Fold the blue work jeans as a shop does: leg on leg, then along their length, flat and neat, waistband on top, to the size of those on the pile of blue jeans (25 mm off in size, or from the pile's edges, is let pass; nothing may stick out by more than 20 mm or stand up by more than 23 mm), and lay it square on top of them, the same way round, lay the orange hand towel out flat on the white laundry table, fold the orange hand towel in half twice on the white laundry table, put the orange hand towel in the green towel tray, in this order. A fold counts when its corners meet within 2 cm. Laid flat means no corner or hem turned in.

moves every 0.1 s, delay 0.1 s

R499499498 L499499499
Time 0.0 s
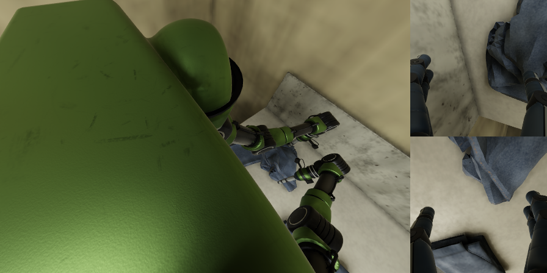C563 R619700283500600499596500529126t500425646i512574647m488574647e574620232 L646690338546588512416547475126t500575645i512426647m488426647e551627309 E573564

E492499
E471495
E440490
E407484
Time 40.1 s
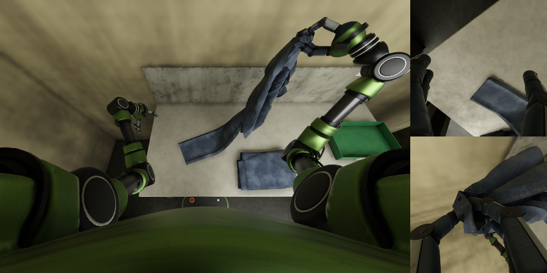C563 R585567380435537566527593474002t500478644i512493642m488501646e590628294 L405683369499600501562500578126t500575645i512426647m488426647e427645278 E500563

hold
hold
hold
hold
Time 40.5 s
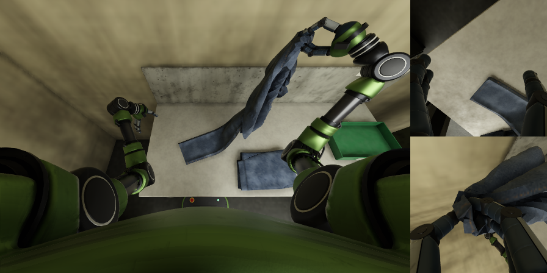C563 R585567380435537566527593474002t500478644i512493642m488501646e590628294 L405683369499600501562500578126t500575645i512426647m488426647e427645278 E500563

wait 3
L500499499
L502498501501502500500
L506497503502505500500
L511495507504508500500
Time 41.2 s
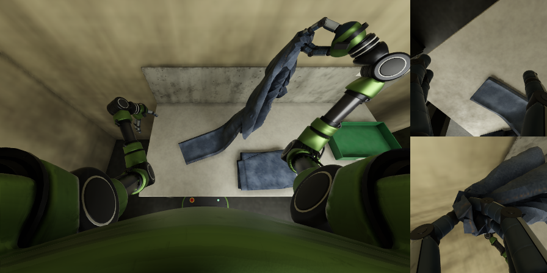C563 R585567380435537566527593474002t500478644i512493642m488501646e590628294 L405683369499600501562500578126t500575645i512426647m488426647e427645278 E500563

L515492511506511499500
L520489515508515499500
L524486517509518499500
L528485518510520499500
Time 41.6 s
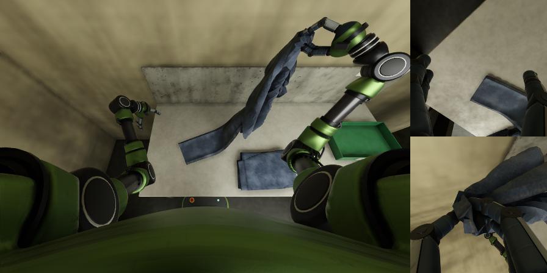C563 R585567380435537566527593474002t500478644i512493642m488501646e590628294 L409681372500600506571496571126t500575645i512426647m488426647e427645279 E500563

L529484518511520499500
L530483517511520498500
L531483517512520498500
L532483516512519498500
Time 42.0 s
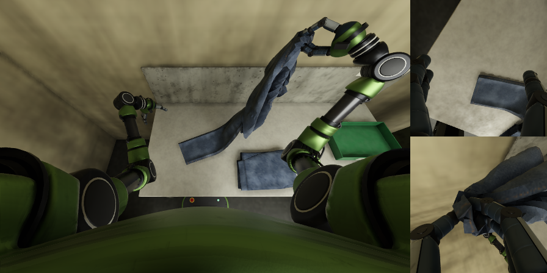C563 R585567380435537566527593474002t500478644i512493642m488501646e590628294 L419676379503598518585488552126t500575645i512426647m488426647e428644282 E500563

L533483515513519498500
L533482514513519498500
L534480514513519498500
L534479514513519497500
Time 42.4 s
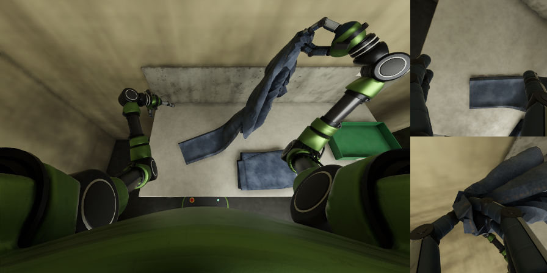C563 R585567380435537566527593474002t500478644i512493642m488501646e590628294 L430671385510595530593481530126t500575645i512426647m488426647e430644284 E500563

L534478514513519497500
L534478513514518497500
L535478511514518497500
L536477509514518496500
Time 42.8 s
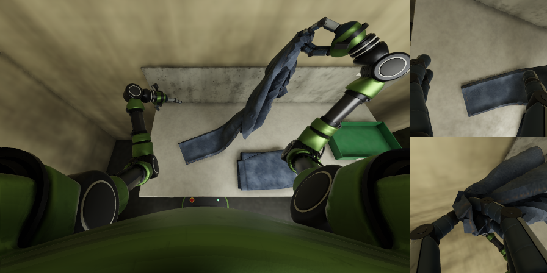C563 R585567380435537566527593474002t500478644i512493642m488501646e590628294 L441664391520589540597475507126t500575645i512426647m488426647e431642287 E500563

L537475507515518496500
L537474505515517495500
L537475504515517495500
L537474503515517495500
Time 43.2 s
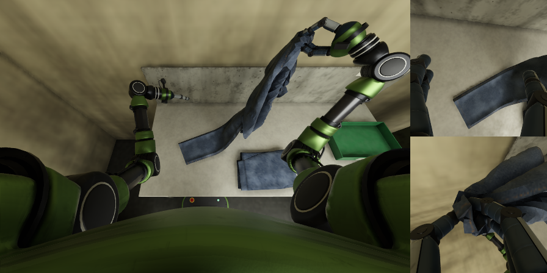C563 R585567380435537566527593474002t500478644i512493642m488501646e590628294 L454656394532581549595472483126t500575645i512426647m488426647e433641289 E500563

L537474502515517495500
L537472501515516495500
L537472499516516494500
L538471497516516494500
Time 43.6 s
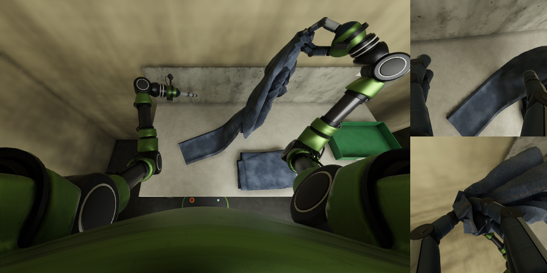C563 R585567380435537566527593474002t500478644i512493642m488501646e590628294 L467648396546570554588472461126t500575645i512426647m488426647e435640291 E500563

L537470495516516493500
L537469493516516493500
L535468492516515492500
L534467491516515492500
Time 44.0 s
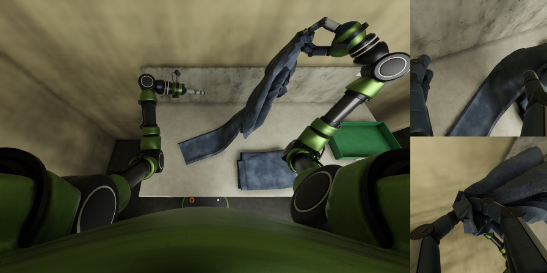C563 R585567380435537566527593474002t500478644i512493642m488501646e590628294 L480638395561557556577475442126t500575645i512426647m488426647e437640293 E500563

L533466490516514492500
L533466488516514492500
L532467487516514491500
L532467486516514490500
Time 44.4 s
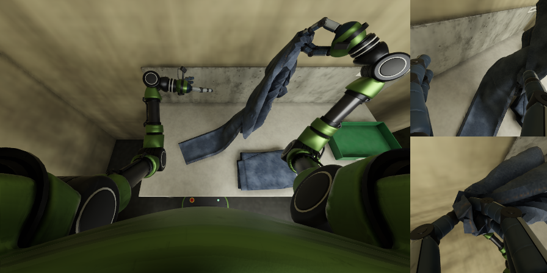C563 R585567380435537566527593474002t500478644i512493642m488501646e590628294 L492627393574541554564481426126t500575645i512426647m488426647e440639294 E500563

L531467485516514490500
L529466484516514490500
L527466483516513489500
L523468484514512490500
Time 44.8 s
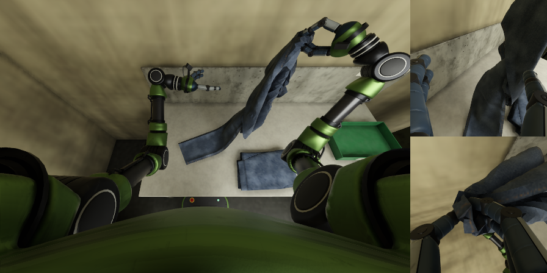C563 R585567380435537566527593474002t500478644i512493642m488501646e590628294 L503616388585524547550489414126t500575645i512426647m488426647e442637296 E500563

L519472485512510491500
L514478487510508493500
L510483489507506494500
L505489492
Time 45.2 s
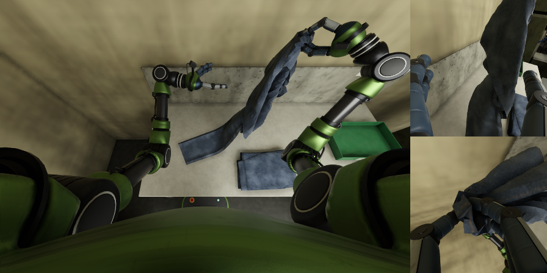C563 R585567380435537566527593474002t500478644i512493642m488501646e590628293 L510606384592508538539497408126t500575645i512426647m488426647e445636298 E500563

L502494495502502498500
hold
hold
hold
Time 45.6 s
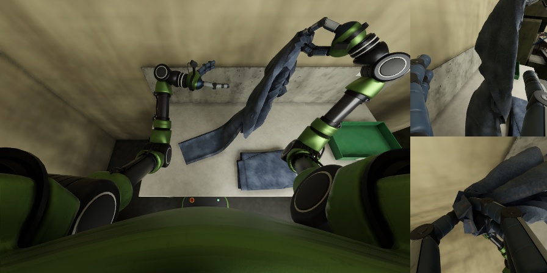C563 R585567380435537566527593474002t500478644i512493642m488501646e590628294 L512603382593504536536500407126t500575645i512426647m488426647e445636299 E500563

hold
hold
L497498498
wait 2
L498499498
hold
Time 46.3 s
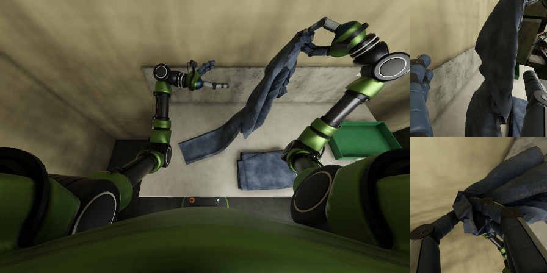C563 R585567380435537566527593474002t500478644i512493642m488501646e590628294 L512603382593504536536500407126t500575645i512426647m488426647e445636299 E500563

hold
R501500498500500500500 L495503500499498501500
R503503497499500499500 L491507501497497502500
R507507497498500499500 L486512503494495504500
R510510497497501498500 L482516504492493505500
R513514498497501498500 L477521506489490507500
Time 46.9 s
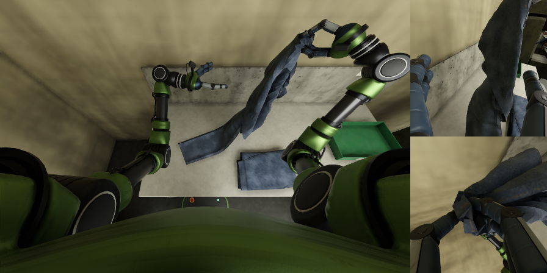C563 R587569380435539566528592472002t500478644i512493642m488501646e590628293 L509606383592508539539497408126t500575645i512426647m488426647e444636298 E500563

R516517498497501497500 L472525507486488508500
R518518498496501497500 L469528508485487509500
R518518498496501497500 L466529508484487508500
R519518498496501496500 L465529506484487508500
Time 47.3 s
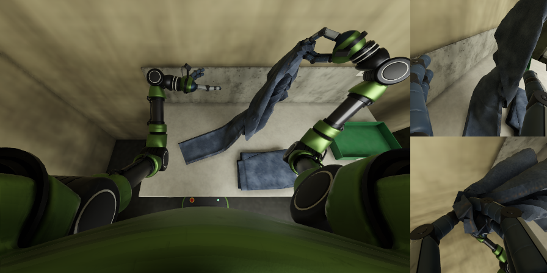C563 R592575380438544565530590468002t500478644i512493642m488501646e591628292 L500615386585523548551488415126t500575645i512426647m488426647e442638295 E500563

R519518498496501496500 L464528504484486507500
R519518498495501496500 L463527501484486507500
R519518498495502497500 L462526499483485507500
R519519498496502497500 L462525499483485506500
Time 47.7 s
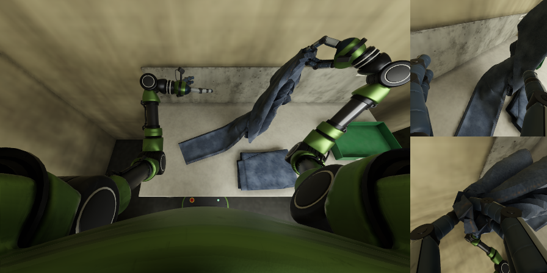C563 R599582380440550563534587464002t500478644i512493642m488501646e593628291 L489625388574539554565478427126t500575645i512426647m488426647e439641291 E500563

R519519498496501497500 L462526499483485505500
R518519498496501496500 L463525498484485505500
R518518498496501496500 L463524498484485504500
R518518498496501496500 L463523497484484504500
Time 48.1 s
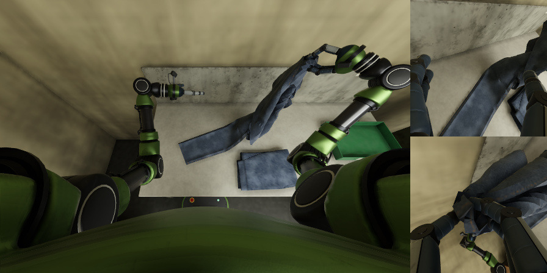C563 R605589380443555561537583459002t500478644i512493642m488501646e595628290 L476634388562554557577470444126t500575645i512426647m488426647e436642287 E500563

R518518498496501496500 L463522495484484504500
R518517498495501497500 L463521493485484503500
R518517498496502497500 L463521491485484502500
R518517498496502496500m500482490 L463521489485483502500
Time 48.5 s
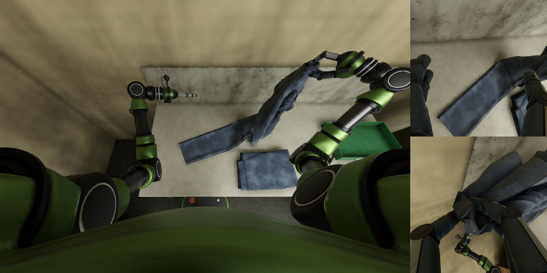C563 R612596380446560559540580455002t500478644i512493642m488501646e597627289 L464642387549566556587465465126t500575645i512426647m488426647e434644284 E500563

R518518499496502496500 L464520487485483502500
R517518499495501496500 L465520486485483501500
R517519499495501497500 L465519485485483501500
R518519499496501497500 L466518485485483500500
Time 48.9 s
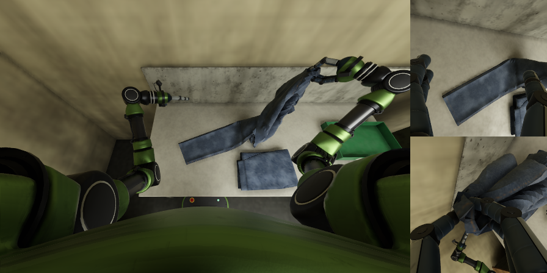C563 R618603380450566557542576450002t500478644i512493642m488501646e598626289 L453649383538576552592463488126t500575645i512426647m488426647e433646279 E500563

R518519498496501496500 L467517484485482500500
R518518498496501496500 L467516484486482499500
R518517498496501496500 L467515483486482499500
R517516498496501496500 L468515482486482499500
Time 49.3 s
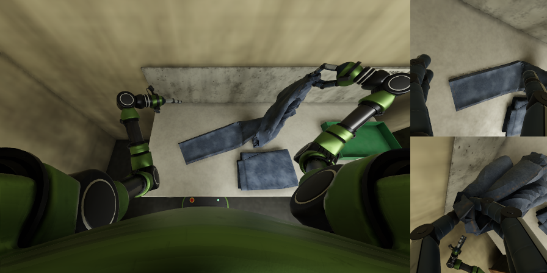C563 R624610380454570554545571446002t500478644i512493643m488501646e600625289 L442655378528584546592462513126t500575645i512426647m488426647e432647275 E500563

R517517498496502496500 L469514481487482498500
R517517498495502497500 L470512480487481498500
R518517498495502497500 L471512479488481498500
R518517498496501496500 L471512479488481497500
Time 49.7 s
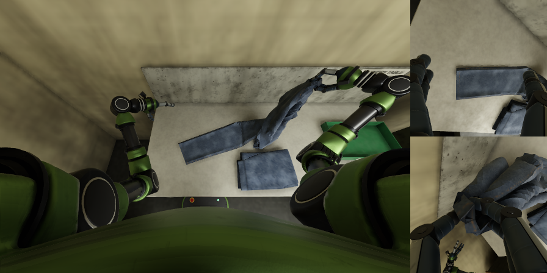C563 R631616380457574551547567442002t500478644i512493643m488501646e602623289 L432660372522590537586464537126t500575645i512426647m488426647e431648271 E500563

R518517499496501496500 L472512479488481497500
R518518499496501496500 L473512479488481497500
R517518499496501496500 L474510479489481497500
R516516498496501497500 L477508480490483497500
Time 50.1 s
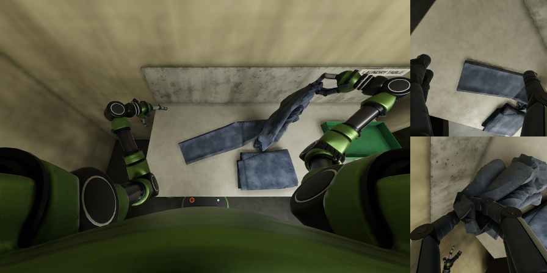C563 R637623380461579548549562438002t500478644i512493643m488501646e604621290 L423664365517594529574468559126t500575645i512426647m488426647e431649267 E500563

R514514498497501497500 L481507482492485497500
R511510498497501498500 L486505485494488498500
R507507498498501498500 L490504489495491498500
R504503498 L493502493497494499500
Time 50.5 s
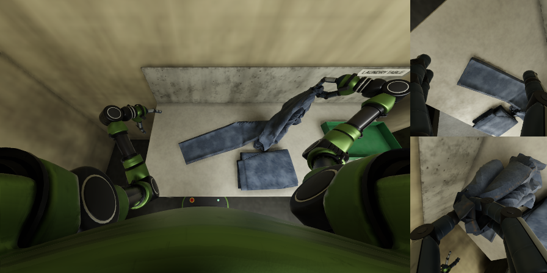C563 R642628380464581545550558436002t500478644i512493643m488501646e606619290 L418666360516596523563472573126t500575645i512426647m488426647e432650264 E500563

hold
hold
hold
hold
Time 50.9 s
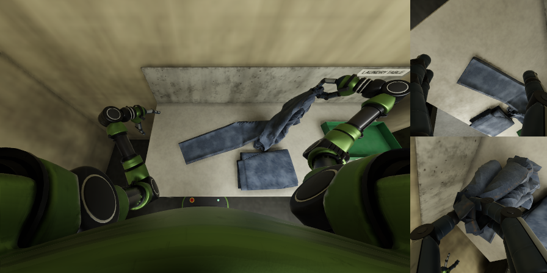C563 R643629380465582545550557435002t500478644i512493643m488501646e606619290 L417667359516596522559473576126t500575645i512426647m488426647e432650263 E500563

hold
hold
R498497499
hold
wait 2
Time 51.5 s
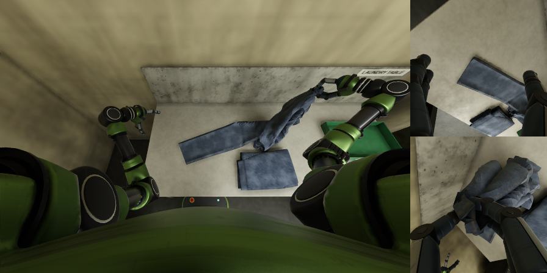C563 R643629380465582545550557435002t500478644i512493643m488501646e606619290 L417667359516596522560473576126t500575645i512426647m488426647e432650263 E500563

hold
R498497498
B500499500
R497497498
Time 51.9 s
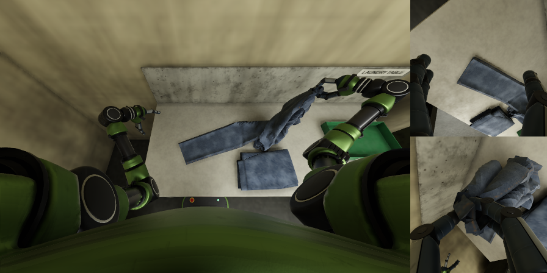C563 R643629380465582545550557435002t500478644i512493643m488501646e606619290 L417667359516596522560473576126t500575645i512426647m488426647e432650263 E500563

R497497498 B500498500
R496498498 B500497500
R495498498 B500497500
R495498498 B501497500
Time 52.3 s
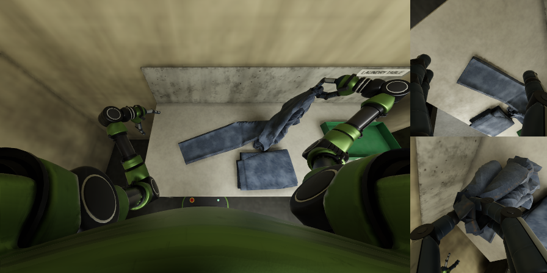C563 R642629380465582545550557435002t500478644i512493643m488501646e606619290 L417667359516596522560473576126t500575645i512426647m488426647e432650263 E500563

R494497498 B501496500
R492497498 B500495500
R492498498 B500495500
R492498497 B500494500
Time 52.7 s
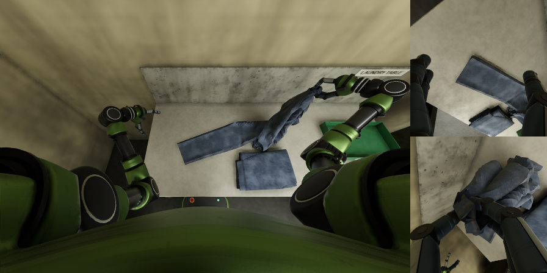C563 R640629380465582545550557435002t500478644i512493643m488501646e605620290 L417667359516596522560473576126t500575645i512426647m488426647e432650263 E500563

R491497497 B501494500
R491498498 B500493500
R490498498 B500493500
R489498498 B500492500
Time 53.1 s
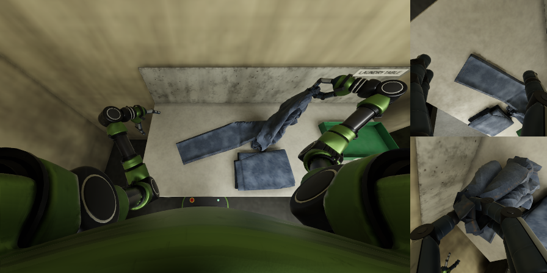C563 R638629380465582545550557435002t500478644i512493643m488501646e603622290 L417667359516596522560473576126t500575645i512426647m488426647e431650263 E500563

R488497498 L499499498 B501492500
R488497498 B501491500
R487498498 B501491500
R487498498 B501491500
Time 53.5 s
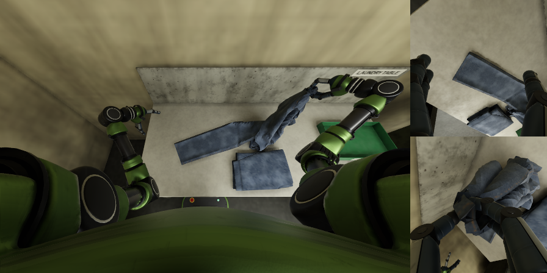C563 R634629380465582545550557435002t500478644i512493643m488501646e601624289 L417666359516596522560473576126t500575645i512426647m488426647e431650263 E500563

R486498497 B501490500
R485497497 B501489500
R485498497 B500489500
R485498497 B500489500
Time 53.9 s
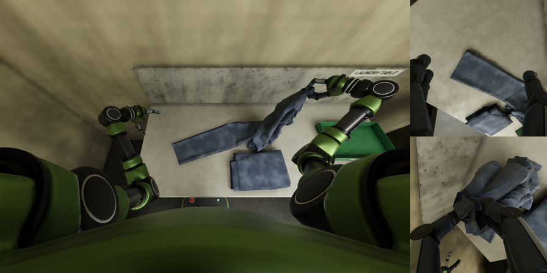C563 R630629379465582545550557435002t500478644i512493643m488501646e598626288 L417667359516596522560473576126t500575645i512426647m488426647e431650263 E500563

R484498497 B501488500
R483497497 B501488500
R482498498 B501488499
R482498498 B501487499
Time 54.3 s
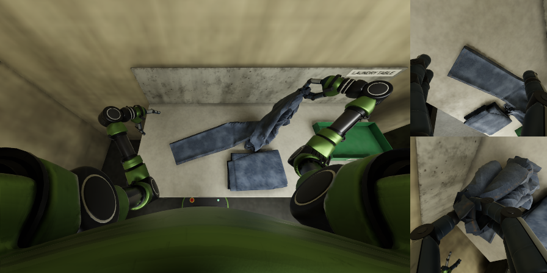C563 R625629379465582545550557435002t500478644i512493643m488501646e595628288 L417666359516596522560473576126t500575645i512426647m488426647e431650263 E500563

R481497497 B501486500
R481498497 B501486500
R481498497 B501486500
R481498497 B501486500
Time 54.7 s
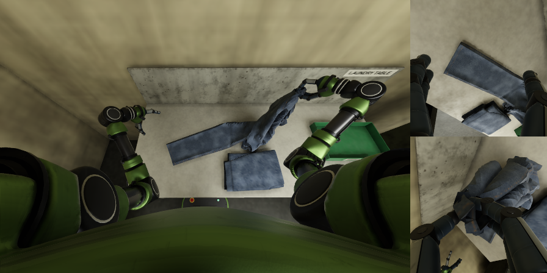C563 R619629379465582545550557435002t500478644i512493643m488501646e592631287 L417666359516596522560473576126t500575645i512426647m488426647e431650263 E500563

R480498497 B501486500
R479498497 B501485500
R479497497 B501484500
R479498497 B501484500
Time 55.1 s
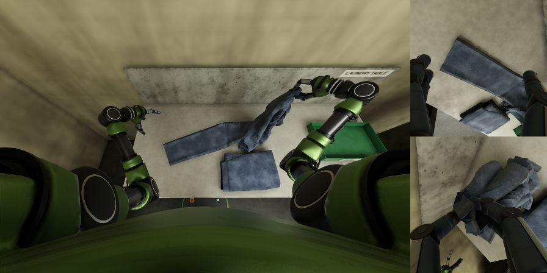C563 R613629379465582545550557435002t500478644i512493643m488501646e588634286 L417667359516596522560473576126t500575645i512426647m488426647e431650263 E500563

R480498497 B501484500
R478498497 B501484500
R477498497 B501484500
R477498497 B501484500
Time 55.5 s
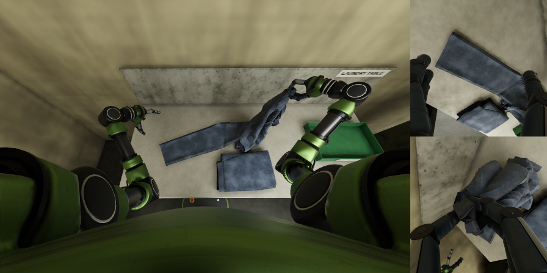C563 R606629378465582545550557435002t500478644i512493643m488501646e584636284 L417666359516596522560473576126t500575645i512426647m488426647e431650263 E500563

R477498497 B501483500
R477498497 B501483500
R478498497 B501483500
R477498497 B502483500
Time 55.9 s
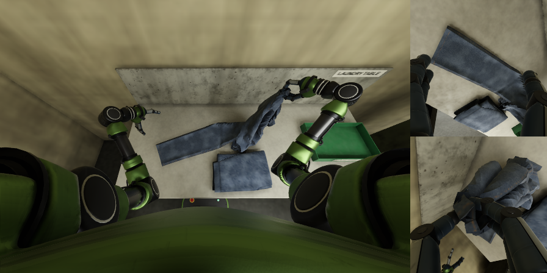C563 R599629378465582545550557435002t500478644i512493643m488501646e581638283 L417667359516596522560473576126t500575645i512426647m488426647e431650263 E500563

R476498496 B502482500
R476498497 B501482499
R476498497 B501482499
R476498496 B501482500
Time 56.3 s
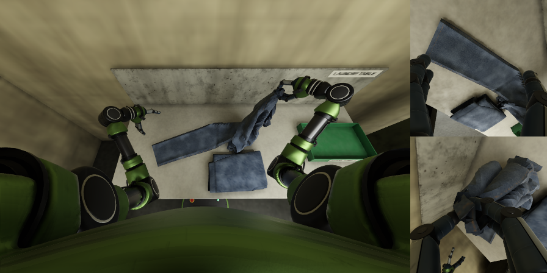C563 R592629377465582545550557435002t500478644i512493643m488501646e576640281 L417667359516596522560473576126t500575645i512426647m488426647e431650263 E500563

R476498496 B501482500
R476498497 B501482500
R476498497 B501482500
R476498497 B501482500
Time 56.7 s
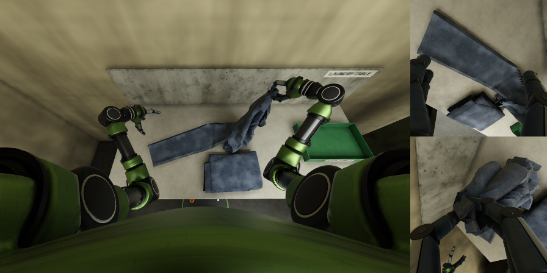C563 R584629377465582545550557435002t500478644i512493643m488501646e573642280 L417666359516596522560473576126t500575645i512426647m488426647e431650263 E500563

R476499496 B501482500
R476498496 B502482500
R476498497 B502481500
R476498497 B501481500
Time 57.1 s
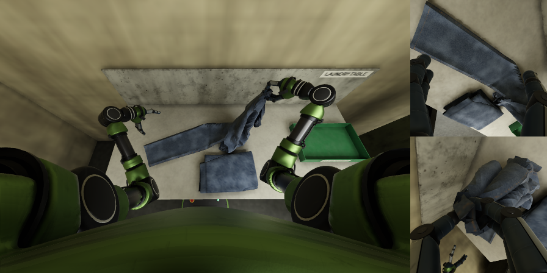C563 R576629377465582545550557435002t500478644i512493643m488501646e569644278 L417666359516596522560473576126t500575645i512426647m488426647e431650263 E500563

R476498497 B501482500
R476497496 B501482500
R476497496 B501482500
R476498497 B501482500
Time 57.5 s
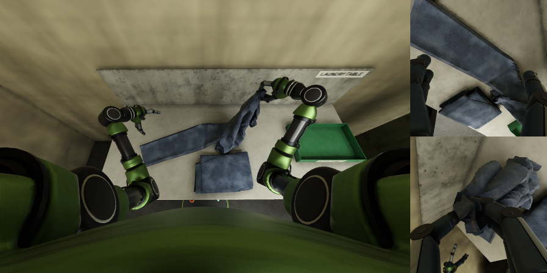C563 R568629376465582545550557435002t500478644i512493643m488501646e565645277 L417667359516596522560473576126t500575645i512426647m488426647e431650263 E500563

R477499497 B502482499
R476499497 B501482500
R477498497 B501483500
R477498496 B501483500
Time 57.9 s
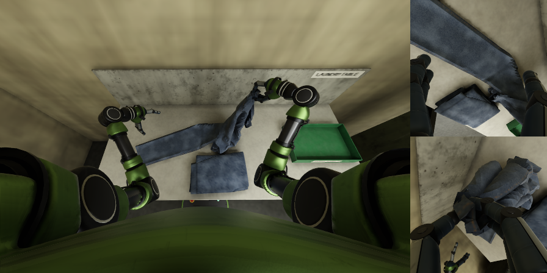C563 R561629376465582545550557435002t500478644i512493643m488501646e562646275 L417667359516596522560473576126t500575645i512426647m488426647e431650263 E500563

R477497496 B502483500
R477498497 B501483500
R478498497 B501483500
R478499497 B501483500
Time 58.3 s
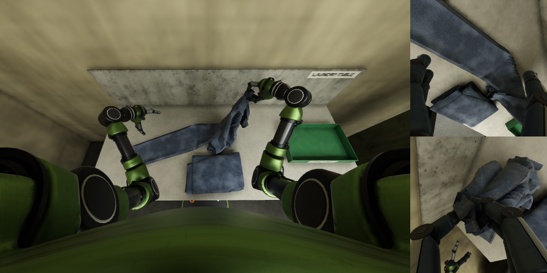C563 R553629375465582545550557435002t500478644i512493643m488501646e560647274 L417667359516596522560473576126t500575645i512426647m488426647e431650263 E500563

R479498496 B501483500
R479498497 B501484499
R479498497 B501484500
R479498497 B501484500
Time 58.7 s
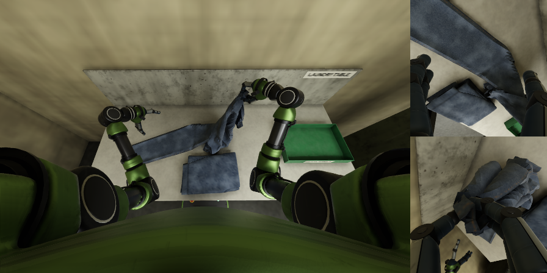C563 R546629375465582545550557435002t500478644i512493643m488501646e557648273 L417667359516596522560473576126t500575645i512426647m488426647e431650263 E500563

R479498497 B501484500
R481498497 B501485500
R481499497 B501486500
R481499497 B501486500
